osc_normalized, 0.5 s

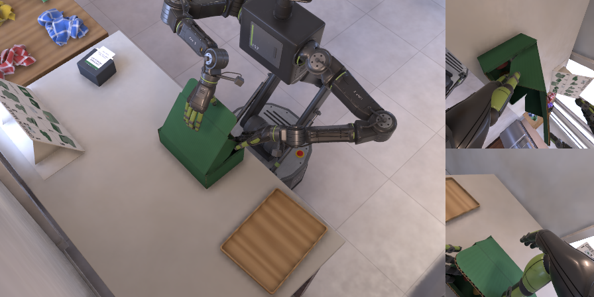R 489 78 1080, -5 -1 -100, 97 22 -6, 96, tips 15 -12 123, 21 106 124, 4 107 126, -13 107 121, -28 104 102. L 407 155 1013, 27 -94 23, -27 15 95, 28, tips 55 -104 75, 26 -144 96, 5 -150 106, -17 -145 98, -40 -123 85. Base. Camera 1124 794 2506, -36 -35 -87, -72 70 1

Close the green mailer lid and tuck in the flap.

[-0.121, 0.007, -0.116, 0.039, -0.149, 0.001, -1.00, 0.004, 0.009, 0.002, 0.000, 0.000, 0.000, 0.000, 0.000, 0.000, 0.000, 0.000, 0.000, 0.000, 0.000, 0.000, 0.001, -0.002, 0.003, 0.004, 0.002, -0.001, 0.42, 0.000, 0.000, 0.000, 0.000, 0.000, 0.000, 0.000, 0.000, 0.000, 0.000, 0.000, 0.000, 0.000, 0.000, 0.000, 0.000, 0.000, 0.000]
